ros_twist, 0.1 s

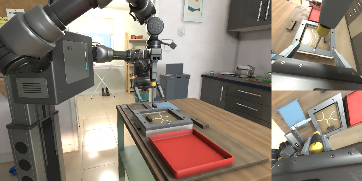R 464 56 1115, 0 0 -100, 22 -98 0, 33. L 457 72 1006, 33 -72 -62, -91 -41 0, 110. Base. Camera 474 -670 1216, -12 97 -23, 99 12 0

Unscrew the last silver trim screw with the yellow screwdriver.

right_twist: {linear: {x: 0.000, y: 0.000, z: 0.000}, angular: {x: 0.00, y: 0.00, z: 0.00}}
right_gripper: {position: 0.000}
left_twist: {linear: {x: 0.000, y: 0.000, z: 0.000}, angular: {x: 0.00, y: 0.00, z: 0.00}}
left_gripper: {position: 0.110}
cmd_vel: {linear: {x: 0.000, y: 0.000}, angular: {z: 0.00}}
